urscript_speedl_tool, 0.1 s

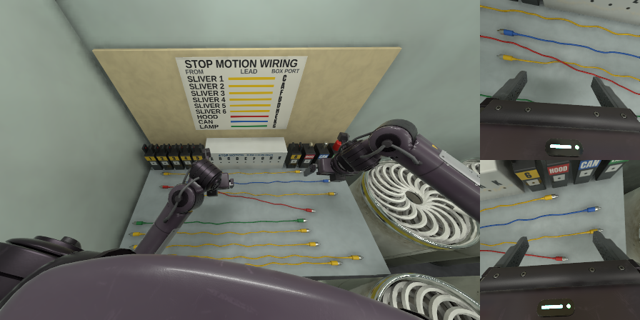R 313 515 333, 1 94 34, 100 0 -5, 110. L -95 548 297, -3 94 34, 100 0 9, 110. Base. Head 10 52. Camera 680, 0 79 61, 100 0 0

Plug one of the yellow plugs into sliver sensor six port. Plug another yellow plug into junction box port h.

speedl(in_tool([-0.004, -0.009, 0.009, 0.00, 0.00, 0.00]), a=5) # right
rq_move(70) # right
speedl(in_tool([0.010, -0.011, 0.000, 0.00, 0.00, 0.00]), a=5) # left
rq_move(70) # left
set_base([0.000, 0.000, 0.00])
set_head([0.00, 0.00])
